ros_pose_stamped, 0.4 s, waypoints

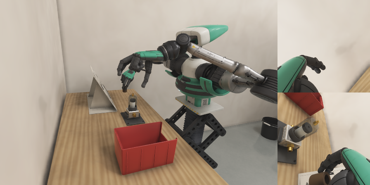R 435 -227 160, 37 -6 -93, 52 84 15, 26, tips 15 24 124, 24 64 125, 6 66 125, -10 43 56, -22 42 51. L 543 274 362, 46 4 -89, -86 26 -44, 85, tips 15 3 124, 24 -97 125, 6 -97 125, -10 -40 66, -22 -39 60. Base. Camera 719 833 511, -32 -89 -33, -94 33 4
right_pose: {position: {x: 0.4347, y: -0.2273, z: 0.1603}, orientation: {x: 0.279, y: 0.941, z: 0.024, w: 0.189}}
right_gripper: {position: 0.0258}
right_thumb: {thumb_x: 0.0150, thumb_y: 0.0243, thumb_z: 0.1242}
right_index: {index_x: 0.0238, index_y: 0.0641, index_z: 0.1251}
right_middle: {middle_x: 0.0062, middle_y: 0.0662, middle_z: 0.1250}
right_ring: {ring_x: -0.0104, ring_y: 0.0428, ring_z: 0.0558}
right_little: {little_x: -0.0219, little_y: 0.0415, little_z: 0.0512}
left_pose: {position: {x: 0.5434, y: 0.2741, z: 0.3622}, orientation: {x: -0.594, y: 0.768, z: -0.128, w: 0.203}}
left_gripper: {position: 0.0851}
left_thumb: {thumb_x: 0.0151, thumb_y: 0.0034, thumb_z: 0.1244}
left_index: {index_x: 0.0238, index_y: -0.0968, index_z: 0.1255}
left_middle: {middle_x: 0.0064, middle_y: -0.0967, middle_z: 0.1254}
left_ring: {ring_x: -0.0095, ring_y: -0.0399, ring_z: 0.0658}
left_little: {little_x: -0.0215, little_y: -0.0392, little_z: 0.0599}
base: {forward: 0.0000, left: 0.0000, turn_left: 0.000}

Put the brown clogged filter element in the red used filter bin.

right_pose: {position: {x: 0.4391, y: -0.1666, z: 0.2348}, orientation: {x: 0.274, y: 0.940, z: 0.033, w: 0.202}}
right_gripper: {position: 0.0113}
right_thumb: {thumb_x: 0.0150, thumb_y: 0.0353, thumb_z: 0.1212}
right_index: {index_x: 0.0228, index_y: 0.0600, index_z: 0.1240}
right_middle: {middle_x: 0.0063, middle_y: 0.0602, middle_z: 0.1230}
right_ring: {ring_x: -0.0107, ring_y: 0.0424, ring_z: 0.0560}
right_little: {little_x: -0.0214, little_y: 0.0411, little_z: 0.0515}
left_pose: {position: {x: 0.5557, y: 0.3486, z: 0.4053}, orientation: {x: -0.592, y: 0.768, z: -0.096, w: 0.225}}
left_gripper: {position: 0.0852}
left_thumb: {thumb_x: 0.0156, thumb_y: 0.0036, thumb_z: 0.1244}
left_index: {index_x: 0.0237, index_y: -0.0965, index_z: 0.1254}
left_middle: {middle_x: 0.0062, middle_y: -0.0962, middle_z: 0.1253}
left_ring: {ring_x: -0.0096, ring_y: -0.0403, ring_z: 0.0652}
left_little: {little_x: -0.0214, little_y: -0.0392, little_z: 0.0599}
base: {forward: -0.0001, left: -0.0001, turn_left: 0.000}
